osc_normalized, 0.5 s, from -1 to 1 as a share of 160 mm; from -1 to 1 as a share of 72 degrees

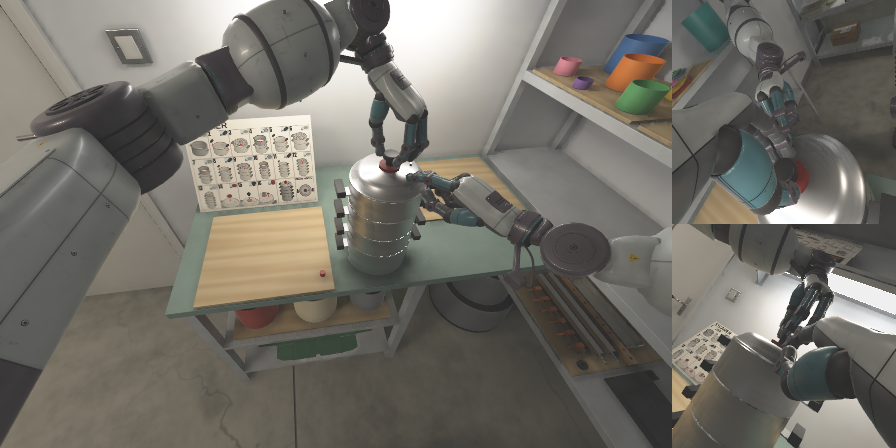R 588 -279 270, 63 37 -69, 60 34 73, 0, tips 44 96 117, 40 136 149, 7 50 81. L 679 -204 356, 0 0 -100, 72 70 0, 30, tips 22 -31 153, 35 -81 155, 9 -83 155. Base. Head -8 47. Camera 183 -11 683, 68 -9 -73, -14 -99 0

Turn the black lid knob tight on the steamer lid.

[0.000, 0.000, 0.000, 0.000, 0.000, 0.000, 1.00, 0.000, 0.000, 0.000, -0.001, -0.005, 0.010, 0.000, 0.000, 0.000, -0.004, -0.005, -0.004, 0.002, 0.006, 0.650, 0.36, 0.000, 0.022, 0.001, -0.008, -0.039, 0.002, 0.000, -0.028, -0.001, 0.000, 0.000, 0.000, 0.000, 0.000]
